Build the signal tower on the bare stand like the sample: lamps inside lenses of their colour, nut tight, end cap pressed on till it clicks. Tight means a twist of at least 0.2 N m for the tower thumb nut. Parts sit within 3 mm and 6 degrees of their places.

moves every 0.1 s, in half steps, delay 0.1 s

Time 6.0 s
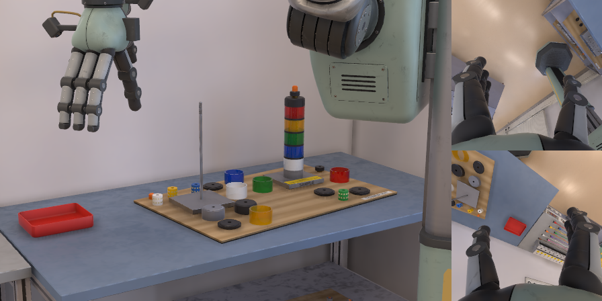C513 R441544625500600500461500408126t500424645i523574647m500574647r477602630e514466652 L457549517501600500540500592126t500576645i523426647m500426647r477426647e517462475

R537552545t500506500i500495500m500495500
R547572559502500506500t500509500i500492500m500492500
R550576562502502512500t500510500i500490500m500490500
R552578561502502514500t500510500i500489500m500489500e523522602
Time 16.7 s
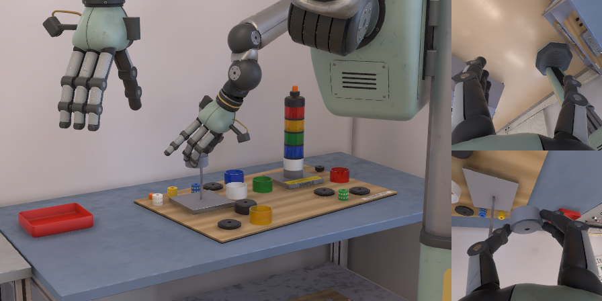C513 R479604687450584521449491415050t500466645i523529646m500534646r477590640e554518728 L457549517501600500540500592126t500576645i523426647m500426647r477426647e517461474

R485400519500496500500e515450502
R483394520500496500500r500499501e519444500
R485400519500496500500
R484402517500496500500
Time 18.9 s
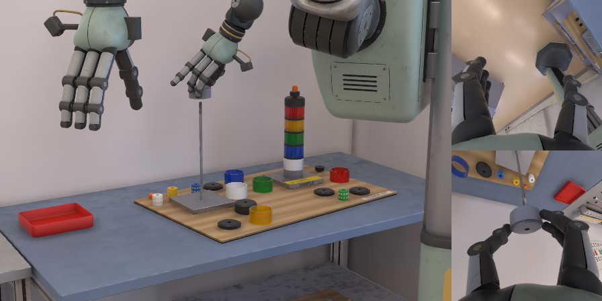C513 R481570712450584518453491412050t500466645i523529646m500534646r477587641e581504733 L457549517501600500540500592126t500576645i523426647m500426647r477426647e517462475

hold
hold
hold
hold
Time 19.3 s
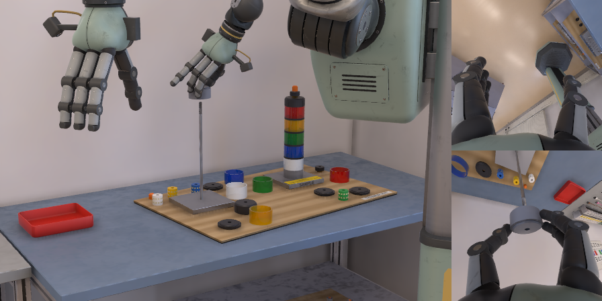C513 R481570712450584519453491412050t500466645i523529646m500534646r477587641e581504733 L457549517501600500540500592126t500576645i523426647m500426647r477426647e517462475

R502498499
hold
R504496499
hold
hold
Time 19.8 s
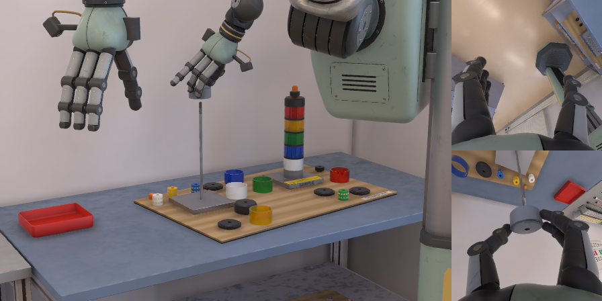C513 R481570711450584519453491412050t500466645i523529646m500534646r477587641e581504733 L457549517501600500540500592126t500576645i523426647m500426647r477426647e517462475

R502502499
R503506497
R503508495
R503508497
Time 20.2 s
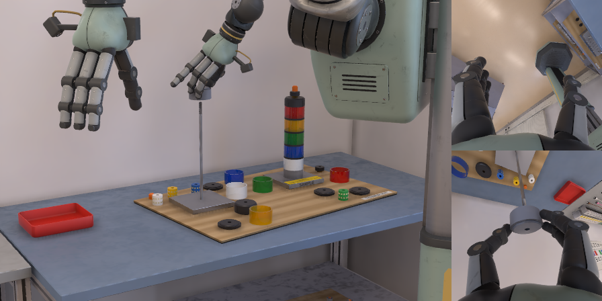C513 R481571711450584519453491412050t500466645i523529646m500534646r477587641e581504733 L457549517501600500540500592126t500576645i523426647m500426647r477426647e517462475

R504508499
R504506499
R502504499
R502504499
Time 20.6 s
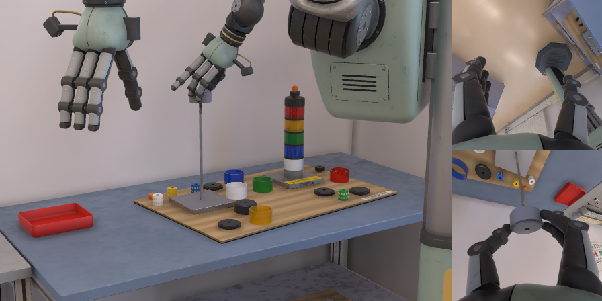C513 R481573711450584519453491412050t500466645i523529646m500534646r477587641e581505733 L457549517501600500540500592126t500576645i523426647m500426647r477426647e517462475

hold
R502502499
R502504499
R502504499
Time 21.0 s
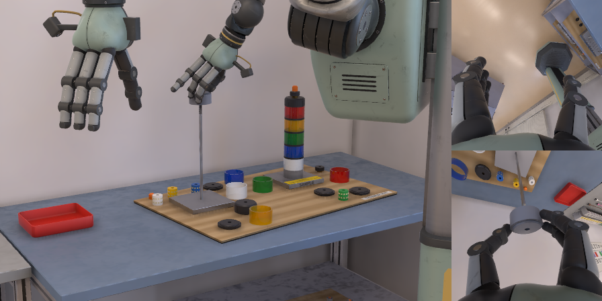C513 R481574711450584519453491412050t500466645i523529646m500534646r477587641e580505733 L457549517501600500540500592126t500576645i523426647m500426647r477426647e517462475

R502504499
R504508499e500496500
R504508499
hold
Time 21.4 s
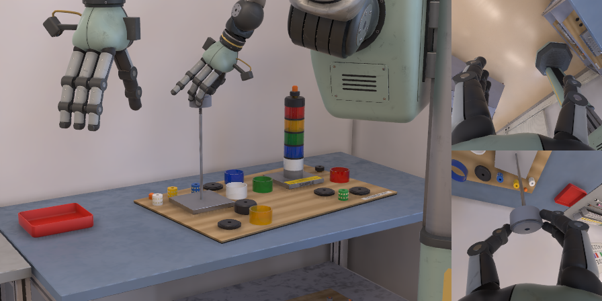C513 R481576711450585519453491412050t500466645i523529646m500534646r477587641e580505733 L457549517500600500540500592126t500576645i523426647m500426647r477426647e517462475

hold
hold
R502520499
R502546499
R504568501
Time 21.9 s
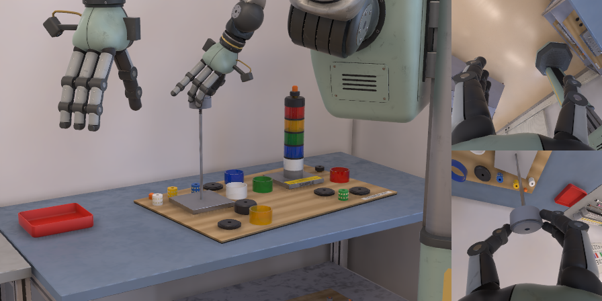C513 R481578711450584519453491412050t500466645i523529646m500534646r477587641e580505733 L457549517501600500540500592126t500576645i523426647m500426647r477426647e517462475

R502576501
R504582499
R504580499e490528501
R504580499e489528499
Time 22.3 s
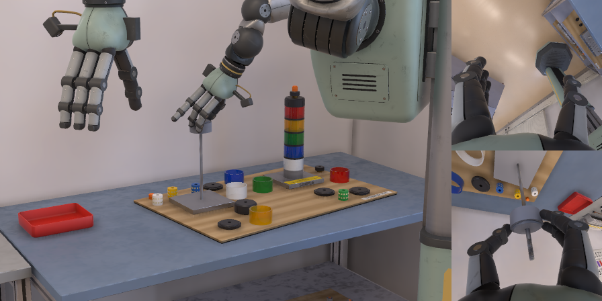C513 R481594711450585519452491412050t500466645i523530646m500534646r477587641e579512734 L457549517501600500540500592126t500576645i523426647m500426647r477426647e517462475

R504578499e488530502
R504580499e485530498
R504582499e480530496
R504582499
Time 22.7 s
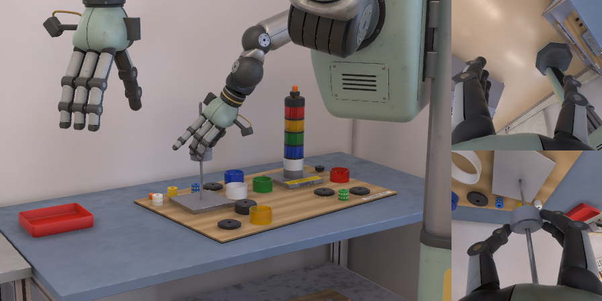C513 R481612711450585519452491413050t500466645i523530646m500534646r477587641e576518734 L457549517500600500540500592126t500576645i523426647m500426647r477426647e517462475

R504578499
R504570499
R504560499
R504544499
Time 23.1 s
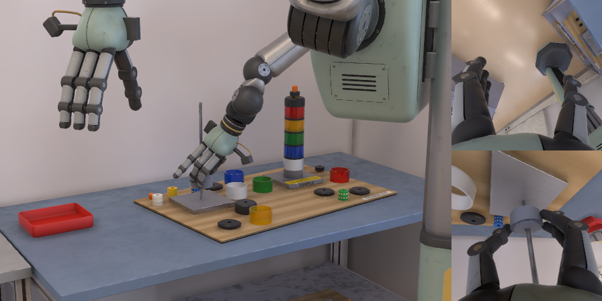C513 R481629711450585519452491412050t500466645i523530646m500534646r477587641e571525733 L457549517501600500540500592126t500576645i523426647m500426647r477426647e517462475

R504530499
R504514499
hold
R504498499500498500500
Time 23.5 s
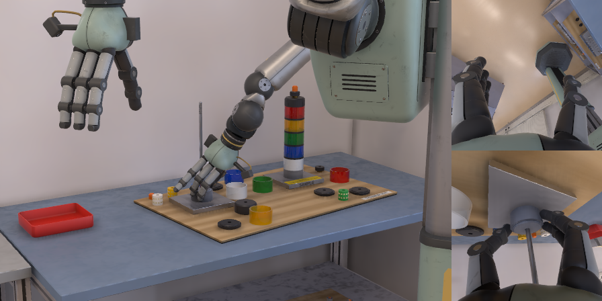C513 R481636711450584519452491412050t500466645i523530646m500534646r477587641e570529732 L457549517501600500540500592126t500576645i523426647m500426647r477426647e517462475

hold
hold
R502500499t500507499i500495499m500494499
Rt500502500i500498500m500498500e491496499
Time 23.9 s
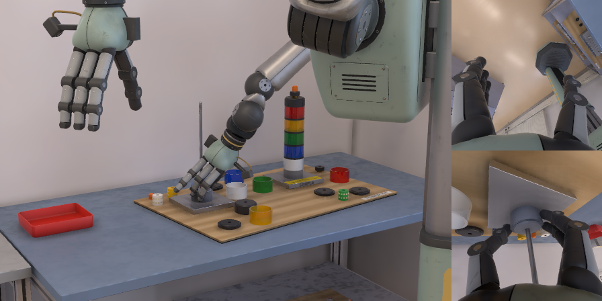C513 R481636711450584518453491412050t500466645i523530646m500534646r477587641e570529732 L457549517501600500540500592126t500576645i523426647m500426647r477426647e517462475

R504500499t500499500i500501500m500501500r500501500
hold
Rt500499500i500501500m500501500
Rt500499500i500501500m500501500
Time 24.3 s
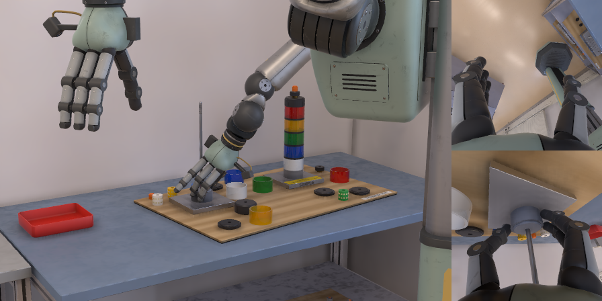C513 R481637711450584518453491412053t500465645i523531647m500536647r477587641e569528732 L457549517501600500540500592126t500576645i523426647m500426647r477426647e517462475

Rt500497500i500503500m500503500r500499501
R505494496t500493500i500508500m500507500r500505497
R526478484t500493500i500510500m500507500r500509493
R544462468500504500500t500494500m500504500r500507495
R533460457500516500500
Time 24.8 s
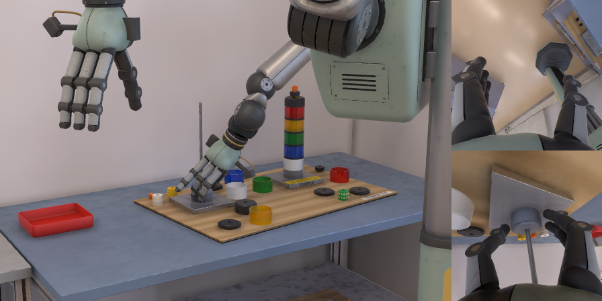C513 R483635709450585518453491412063t500460645i523537647m500541647r477591639e571528732 L457549517501600500540500592126t500576645i523426647m500426647r477426647e517462475

R505468455500530500500t500502500i500497500m500498500r500510491
R478482463500538500500t500507500i500493500m500494500e409504484
R463490476500540500500t500510500i500489500m500491500e395508471
R459492488502540499500t500512500i500488500m500489500e395512465
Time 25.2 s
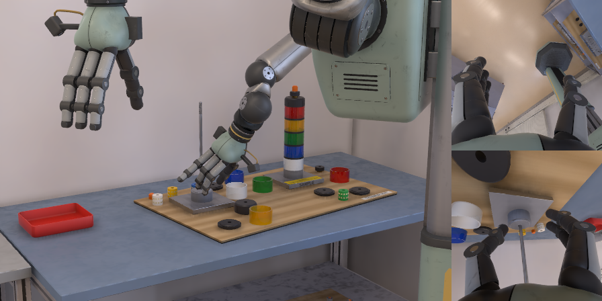C513 R486629701454585526438490422064t500459645i523538647m500541647r477597634e564527731 L457549517500600500540500592126t500576645i523426647m500426647r477426647e517462475

R462492493502540499500t500510500i500495500m500489500e402514461
R465492500500538500500t500505500i500495500m500495500e416510457
R466492504500538500500t500504500i500497500m500495500e426512458
R465492509500540500500t500503499i500496499m500498499r500504496e433512458
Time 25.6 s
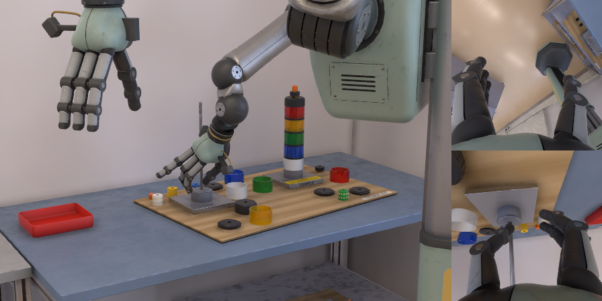C513 R477627700463584539418490443042t500470645i523529647m500529647r477598633e545530723 L457549517501600500540500592126t500576645i523426647m500426647r477426647e517462475

R467494508500538500500t500502500i500499500m500499500r500505496e432496454
R467494510502538499500m500499500e429480453
R467494514502538499500r500503498e429472446
R467494514500538500500m500499500r500503497e435468445
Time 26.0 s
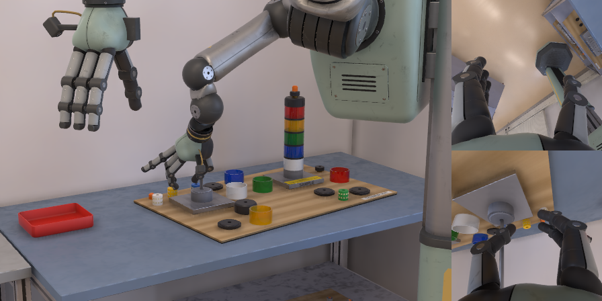C513 R470626702475585547406490469038t500472645i523527646m500528646r477600632e531529714 L457549517500600500540500592126t500576645i523426647m500426647r477426647e518462475

R467492516501538502500e441470445
R468492518501538502500e447478443
R466492519500538500500e447486437
R460492520500538500500e454500437
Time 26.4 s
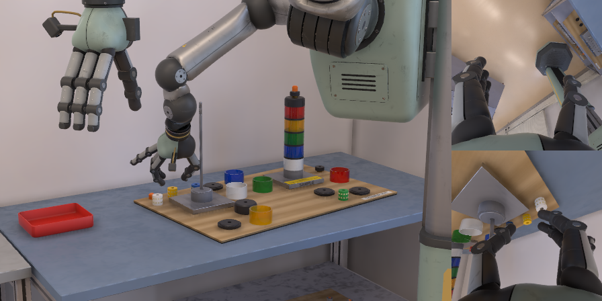C513 R463625705490584553401490497037t500472645i523527647m500527647r477602629e518523702 L457549517501600500540500592126t500576645i523426647m500426647r477426647e517462475

R460496520500538500500
R464504519500534500500
R470512518501528502500
R483506512501514502500
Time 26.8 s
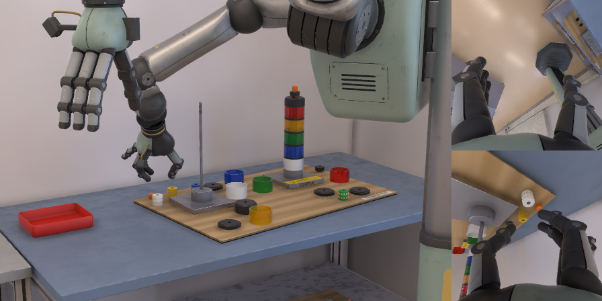C513 R454625709505585553404490525037t500472645i523527647m500527647r477603629e509526689 L457549517501600500540500592126t500576645i523426647m500426647r477426647e518462475

R495500506
hold
hold
hold
